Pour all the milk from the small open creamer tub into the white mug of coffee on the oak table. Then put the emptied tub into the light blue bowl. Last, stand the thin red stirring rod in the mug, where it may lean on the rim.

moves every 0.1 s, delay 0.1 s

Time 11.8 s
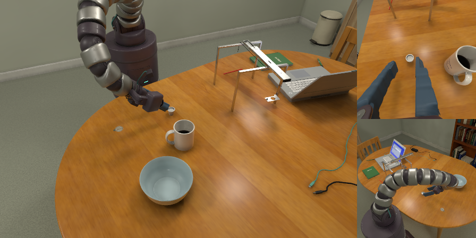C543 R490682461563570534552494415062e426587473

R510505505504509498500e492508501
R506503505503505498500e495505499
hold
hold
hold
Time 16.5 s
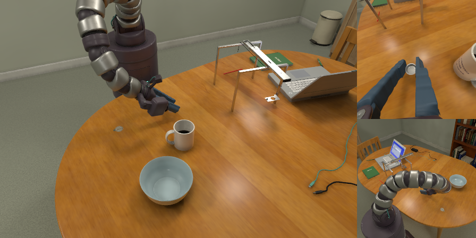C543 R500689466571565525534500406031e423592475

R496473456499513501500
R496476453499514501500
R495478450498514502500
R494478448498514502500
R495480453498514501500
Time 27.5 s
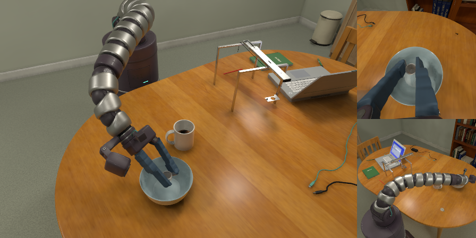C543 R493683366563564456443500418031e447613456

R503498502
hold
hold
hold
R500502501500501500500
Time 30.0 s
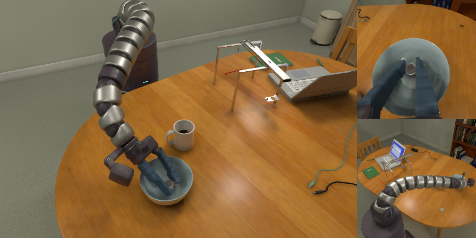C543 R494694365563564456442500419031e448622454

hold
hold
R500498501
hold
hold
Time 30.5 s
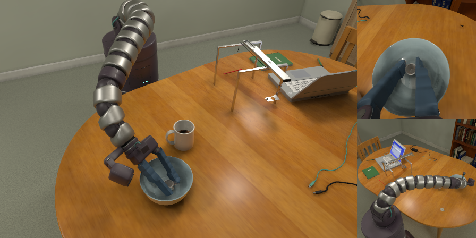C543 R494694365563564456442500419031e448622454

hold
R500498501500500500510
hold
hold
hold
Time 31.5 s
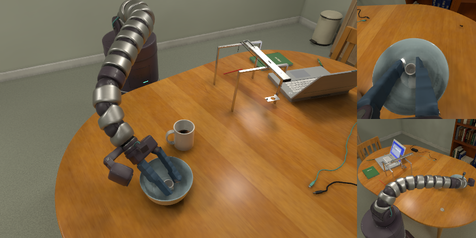C543 R494693365563564456442500419041e448622454

R489467509499499502500
R487459513500497503500
R486453518500496504500
R489456524499495504500e492461518
R494462528499495505500e498467522
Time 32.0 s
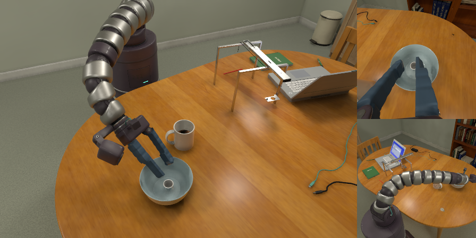C543 R487672373562566456446495416041e443599462

R496467529500495505500
R498471529500495504500
R498474528500496504500
R500477528501496504500e483468516
R500477529501495504500e479468515
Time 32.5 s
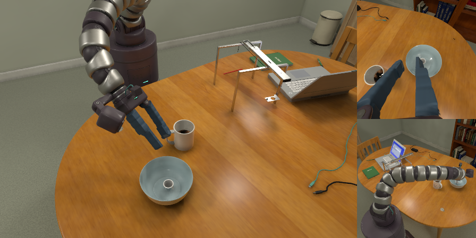C543 R486658389559570459452490413041e435581475

R500477534500495504500
R502478538500495504500
R506482543500494505500
R510489545500494505500
R514493548500493504500
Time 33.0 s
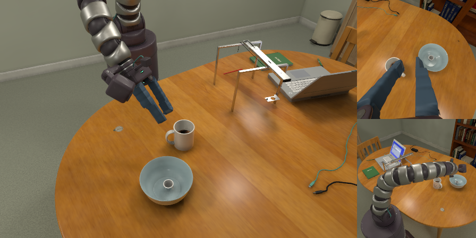C543 R489649408555574461459483410041e426566485

R517497551501493504500
R519496552501493504500
R519498553501492504500
R519498553500492504500
R518498552500493505500
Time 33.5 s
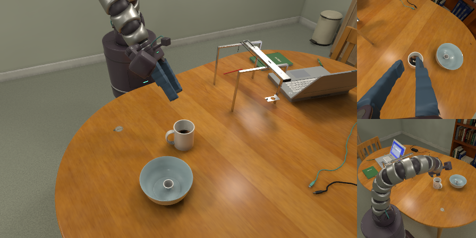C543 R499648435551578465471477407041e428553499

R519498553500493505500
R519498554500493505500
R519498553501494505500
R519498553501494505500
R519499554500493505500
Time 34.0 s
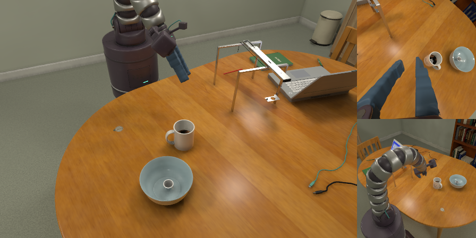C543 R509648464546582467483472405041e441542516

R519498552500493505500
R519498552500493505500
R519498552500494505500
R519498552500494505500
R519498552500494506500
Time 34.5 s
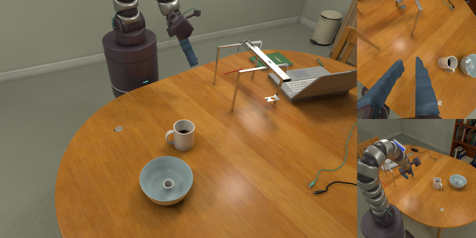C543 R519647493541586470497468405041e457535538

R518498552499494506500
R519498553499494505500
R519499554500494505500
R518499552500494506500
R520502550500494506500
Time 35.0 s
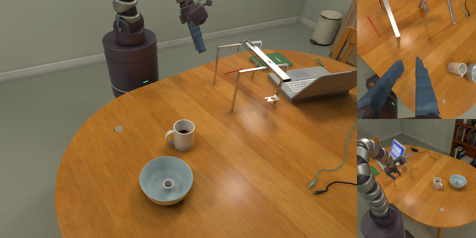C543 R530647521535589471510466407041e470533564

R522507546500494506500
R526514541499494505500
R530521537499494505500
R531528532500494505500
R533531529500494504500
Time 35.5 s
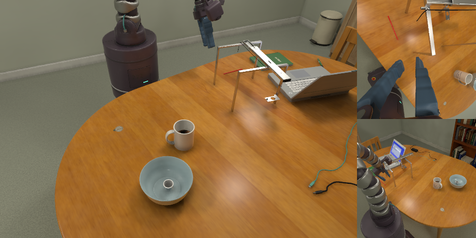C543 R544655544526592471524464410041e485539585

R533532528500494504500
R533532529500493504500
R535532527500493504500
R535530523501494503500
R538531520501494503500
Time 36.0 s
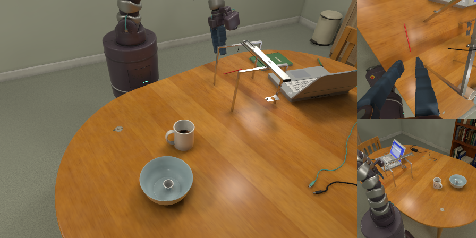C543 R563673559519594470537465414041e509555597

R541531517501494503500
R538531513501495502500
R536530508502496500500
R528527504
R520524500
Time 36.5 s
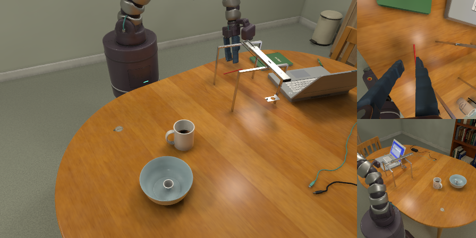C543 R584692566514594470546467418041e531577596

R513516498502499498500
R506511497
R503505499
R501500500
hold
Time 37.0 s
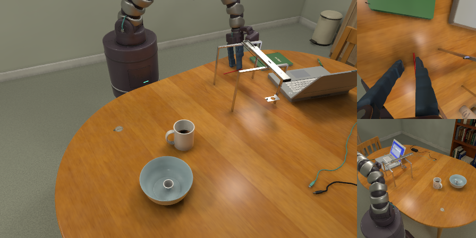C543 R588698565515595471547468418041e535582593

hold
hold
hold
hold
R498498499
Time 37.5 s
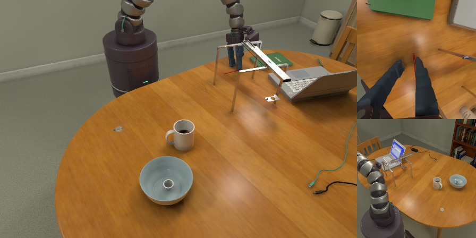C543 R588698565515595472546468418041e535582593

hold
R498499500
hold
hold
R499498499500500500473
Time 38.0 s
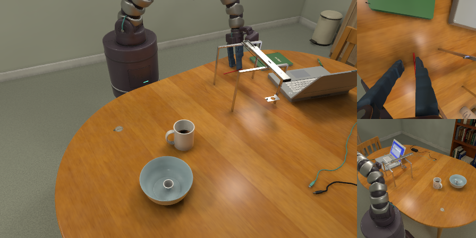C543 R588698565515595472547468418041e535582593

R500498498500501500500
R501499497500502499500
R501501498
R500503500
R499503500
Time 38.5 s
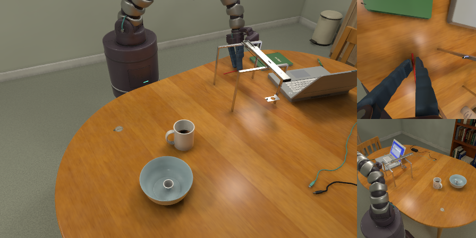C543 R588699564515595471545467417014e535582592

R499503500
R499503500
R499503501
R499503501
R499498500
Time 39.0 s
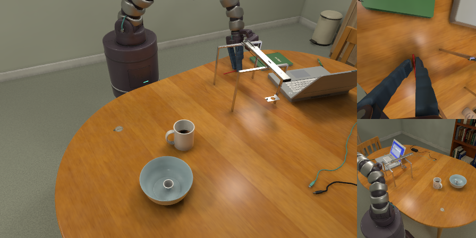C543 R588701564516594471545467417014e536584592

hold
hold
hold
hold
hold
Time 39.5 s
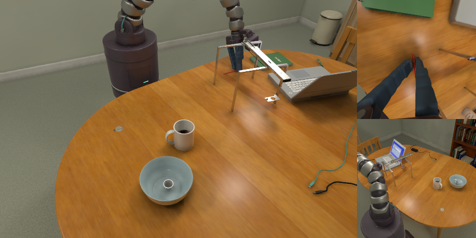C543 R588701564516595471545467417014e536584592

hold
hold
hold
hold
R499497501
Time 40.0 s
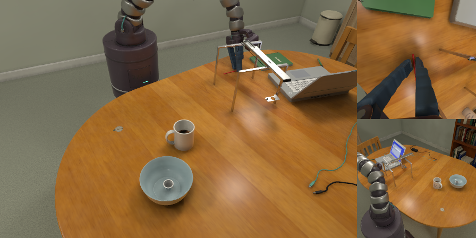C543 R588701564516595471545467417014e536584592

hold
R499498500
hold
hold
R499498502
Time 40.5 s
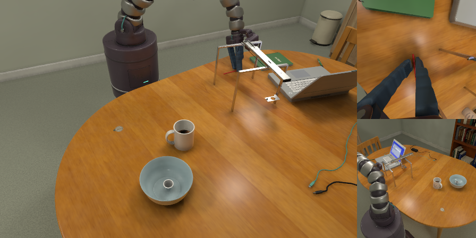C543 R588701564516595471545467417014e536584592

R498498504500498501500
R495499508501494501500
R493499512502490501500
R491498515502486501500
R489497516502482502500
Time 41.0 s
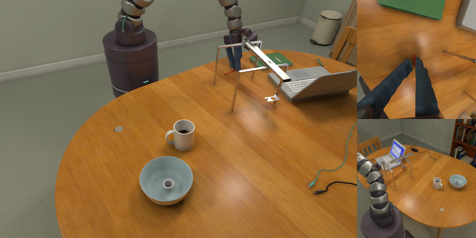C543 R586701568517595475555470422014e535583594

R487497515501481502500
R485499514501482501500
R484499513501482501500
R484498511500482501500
R483498509500481500500
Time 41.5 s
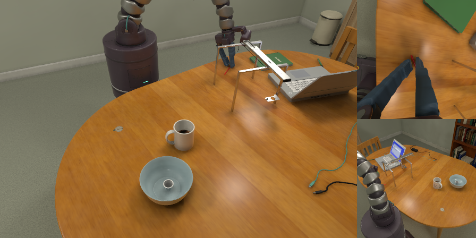C543 R579701576523596485579472446014e531576594

R482498508500481501500
R481498506500482501500
R481499505500482501500
R481499504500481501500
R481498502500482501500
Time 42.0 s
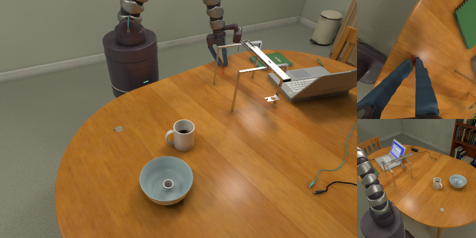C543 R569701580527596493593472478014e526572589

R483497501501483501500
R483499500501485501500
R488500499500490501500
R493499500500494501500
R496499501501497501500
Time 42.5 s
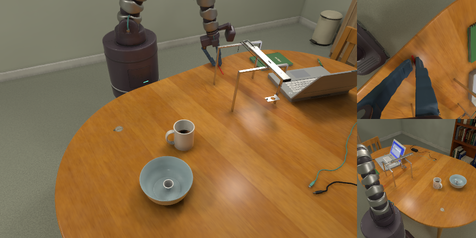C543 R561701580528596500596472504014e522569579

hold
hold
hold
hold
hold
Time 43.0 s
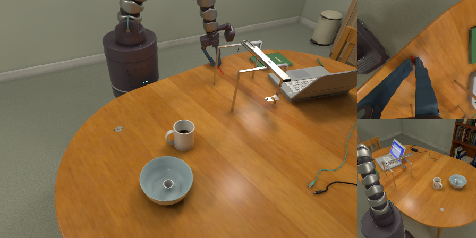C543 R561701580527596502596473506014e522569577

hold
hold
R499496500499500502500
R498494499499500506500
R498493500499500511500
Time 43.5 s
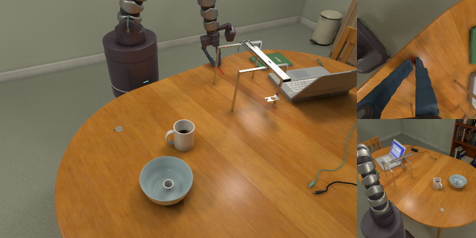C543 R561700580525597501597475506014e522569578

R497492499499500514500
R498492491497499513500
R500493481494497511500
R505494468491495506500
R507496456488493501500
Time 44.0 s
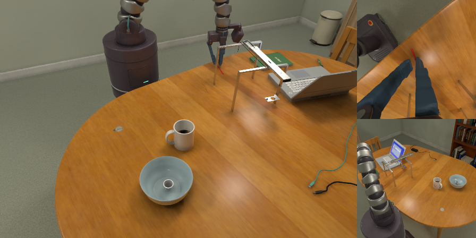C543 R561697574502600495600499509014e529567575

R509497451487491498500
R508497454488492498500
R507497463490494498500
R504498477493496498500
R501498489495498499500
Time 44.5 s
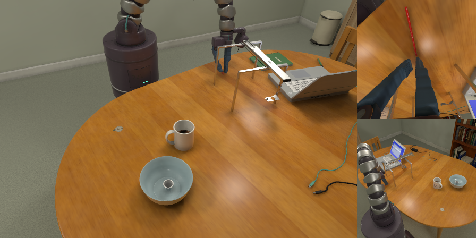C543 R565696551505597478598500522014e531569573

R500498497
hold
hold
R499500500500499499506
R499502499
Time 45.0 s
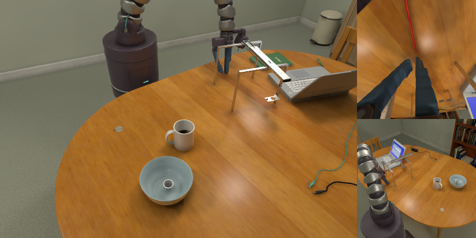C543 R566696549506597475597500523014e532570575

R499505499
R499506501
R498505505
R496502509
R495500516
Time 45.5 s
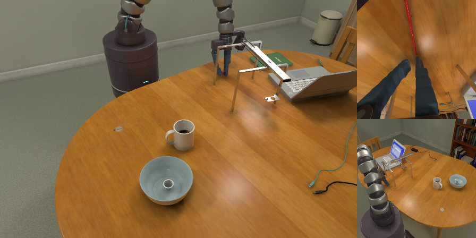C543 R565700551506597475597500524020e532572577

R494498522
R494498524
R493499524
R494499520
R495499516
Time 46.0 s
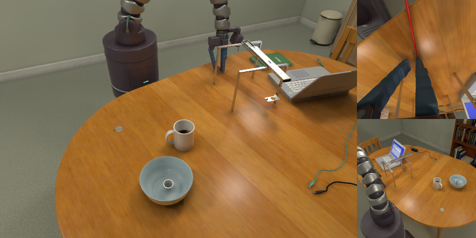C543 R562700562507596474597499524020e530572586

R496499510
R497499506
hold
hold
R499498500
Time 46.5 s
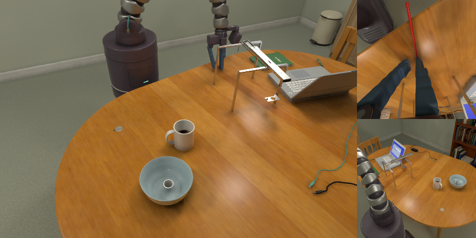C543 R561700566507597475597500524020e529572590

hold
hold
R499495501
R499492503
R497490514503500501500
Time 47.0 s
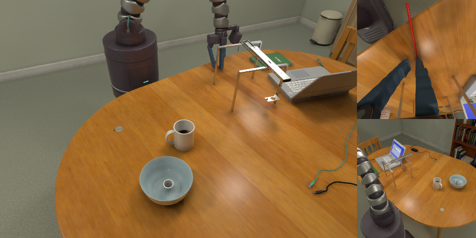C543 R562699566507597475597500524020e529571590

R495491527506500502500
R494494541508500502500
R493498552511500503500e501496500
R494499555512500503500e503498498
R494499552512500503500e504500499
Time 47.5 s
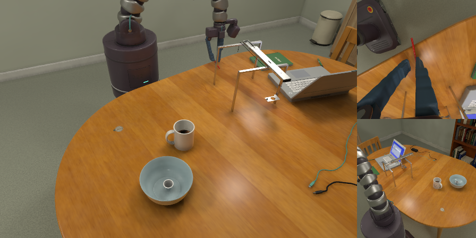C543 R559696587503599488597500524020e527568592

R495499540509500502500e503501499
R496499525506500501500e503502497
R497499513504500501500e503502496
Re502501495
hold
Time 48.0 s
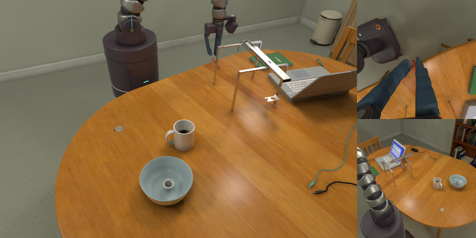C543 R557696602500600499597500524020e528568593

R499499500501500500500
hold
R499501499
R498505499
R497510498501500500500
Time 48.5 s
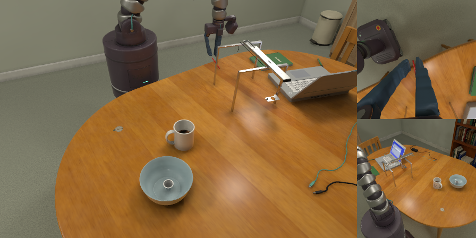C543 R557697602500600500597500524020e528568592

R496514498
R497514498
R498511499
R499506500
R499502500
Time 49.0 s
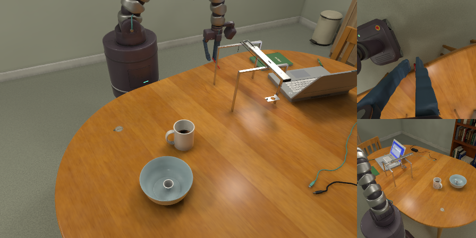C543 R555705601500600501597500524020e531574591

hold
hold
hold
R499499500500500500480
hold
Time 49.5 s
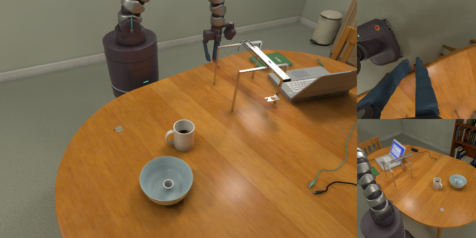C543 R555706601500600501597500524019e531574591

hold
hold
hold
R499498500
hold
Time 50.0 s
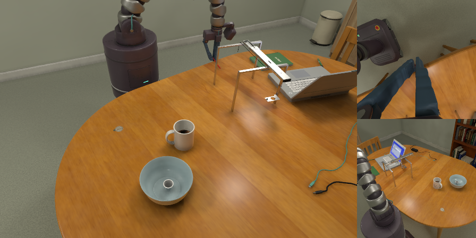C543 R555706601500600501597500524004e531574591

hold
R499496500
R499490500
R499481499501502499500
R499471496502504498500
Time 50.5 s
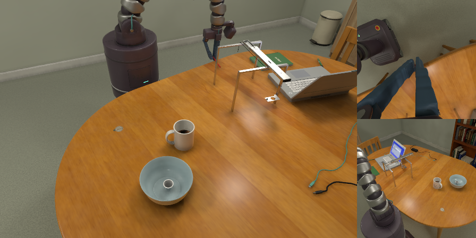C543 R555703601500600501597499524004e530573591

R497462490504506497500
R494456485506508496500
R493453480508510496500
R494454477508511496500
R493455475508511495500
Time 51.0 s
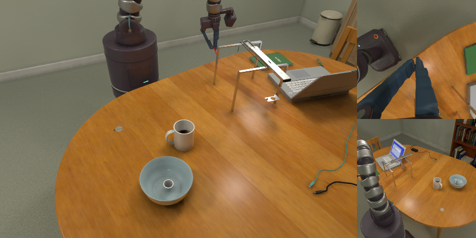C543 R553681593511599511599488509004e516555576

R493454474508511495500
R493454473508511495500
R493454473508511495500
R493454473508511495500
R494454472508511494500
